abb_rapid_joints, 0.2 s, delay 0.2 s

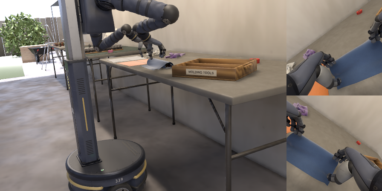R joints 66 42 -109 137 9 -87 109, 381 -96 882, 10 10 -99, 100 -2 9, 50, tips 15 14 124, 21 79 125, 4 80 125, -12 80 121, -28 82 110. L joints 14 32 -52 134 -2 -88 60, 397 83 881, 8 -11 -99, -100 2 -9, 49, tips 15 -14 124, 21 -79 125, 4 -79 125, -12 -80 122, -28 -81 110. Torso joints 737. Base. Camera -418 -1678 1086, 39 89 -25, 91 -42 -8
T_ROB_R: MoveAbsJ [65.6,41.7,-109.1,136.8,8.7,-87.3,109.2], vmax, fine, tool0;
T_ROB_R: g_MoveTo 50.4;
T_ROB_R: Set_thumb [15.3,14.0,124.3];
T_ROB_R: Set_index [21.1,79.4,125.2];
T_ROB_R: Set_middle [3.9,79.6,125.5];
T_ROB_R: Set_ring [-12.3,80.1,121.3];
T_ROB_R: Set_little [-27.8,81.9,109.6];
T_ROB_L: MoveAbsJ [13.6,31.5,-51.6,133.6,-2.0,-87.7,60.3], vmax, fine, tool0;
T_ROB_L: g_MoveTo 49.5;
T_ROB_L: Set_thumb [14.6,-14.3,124.2];
T_ROB_L: Set_index [20.9,-78.7,125.1];
T_ROB_L: Set_middle [3.9,-78.9,125.0];
T_ROB_L: Set_ring [-12.4,-79.9,121.5];
T_ROB_L: Set_little [-27.6,-81.4,109.5];
Set_torso [737.0];
Set_base [0.0,0.0,0.0];

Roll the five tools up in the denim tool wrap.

T_ROB_R: MoveAbsJ [67.1,43.0,-107.8,133.8,12.0,-79.9,106.3], vmax, fine, tool0;
T_ROB_R: g_MoveTo 60.2;
T_ROB_R: Set_thumb [15.3,9.5,124.3];
T_ROB_R: Set_index [21.1,83.9,125.2];
T_ROB_R: Set_middle [3.9,84.2,125.5];
T_ROB_R: Set_ring [-12.4,84.7,121.3];
T_ROB_R: Set_little [-27.8,85.9,109.6];
T_ROB_L: MoveAbsJ [15.6,31.3,-50.2,130.6,3.6,-84.3,58.0], vmax, fine, tool0;
T_ROB_L: g_MoveTo 60.1;
T_ROB_L: Set_thumb [14.6,-9.7,124.2];
T_ROB_L: Set_index [20.9,-83.8,125.1];
T_ROB_L: Set_middle [3.9,-83.6,125.0];
T_ROB_L: Set_ring [-12.4,-84.5,121.6];
T_ROB_L: Set_little [-27.6,-86.1,109.5];
